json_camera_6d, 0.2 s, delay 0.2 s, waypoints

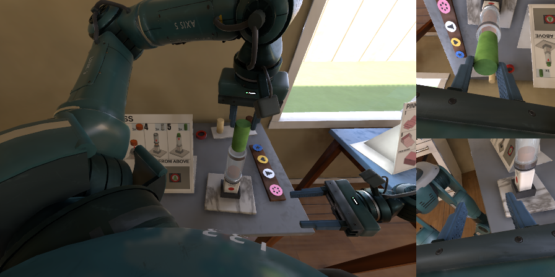R 231 176 366, -93 20 30, 9 -67 74, 62. L 83 -37 341, 6 55 83, -97 -16 18, 37. Base. Head 43 42. Camera 538, 0 -74 -67
{"right": {"position": [0.231, 0.176, 0.366], "rotation": [-0.346, -0.716, -0.606, 0.091, -0.669, 0.738], "gripper": 0.062}, "left": {"position": [0.083, -0.037, 0.341], "rotation": [-0.227, 0.822, -0.522, -0.972, -0.156, 0.176], "gripper": 0.037}, "base": [0.000, 0.000, 0.000], "head": [0.749, 0.735]}

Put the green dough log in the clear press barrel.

{"right": {"position": [0.231, 0.176, 0.366], "rotation": [-0.335, -0.712, -0.617, 0.085, -0.675, 0.733], "gripper": 0.062}, "left": {"position": [0.084, -0.015, 0.361], "rotation": [-0.228, 0.821, -0.523, -0.971, -0.157, 0.179], "gripper": 0.031}, "base": [0.000, 0.000, 0.000], "head": [0.748, 0.734]}
